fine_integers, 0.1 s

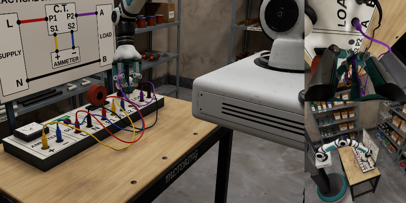R 610 -70 910, -31 25 -92, -71 58 40, 9, tips 0 -22 143, 8 -3 145, 4 6 142, -5 6 143, -9 -3 145. Base. Camera -137 677 1267, 61 -71 -36, -76 -65 -1
61043,-7011,90990,12471,-26379,-5492,941,0,-2247,14287,779,-269,14549,428,626,14212,-533,605,14278,-907,-298,14547,0,0,0

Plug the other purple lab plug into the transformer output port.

60775,-7466,90286,12565,-26555,-5180,1056,0,-940,13527,-2083,708,12198,-967,-1273,12413,967,-1279,12455,1989,613,12217,4,1,-1
